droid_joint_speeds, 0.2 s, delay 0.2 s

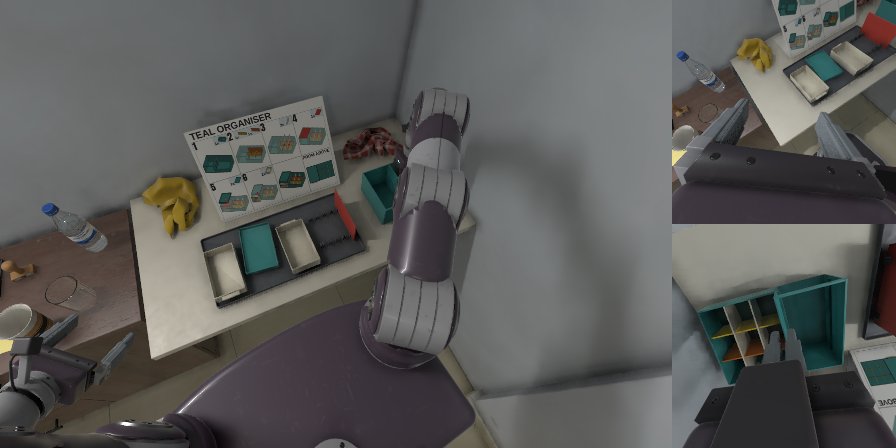R joints 43 74 1 66 0 40 146, 438 -541 127, 0 1 -100, 17 99 1, 10. L joints 55 12 38 128 91 51 -18, 335 273 304, 66 -42 -63, -69 -67 -27, 94. Torso joints 880. Base. Head -30 59. Camera 0 -38 920, 44 -26 -86, -50 -87 0

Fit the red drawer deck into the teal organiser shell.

[0.00, 0.01, -0.01, -0.02, 0.00, 0.01, -0.01, 0.89, -0.01, -0.01, 0.00, 0.01, 0.01, 0.00, -0.01, 0.00, 0.000, 0.032, 0.254, -0.19, 0.00, 0.00]
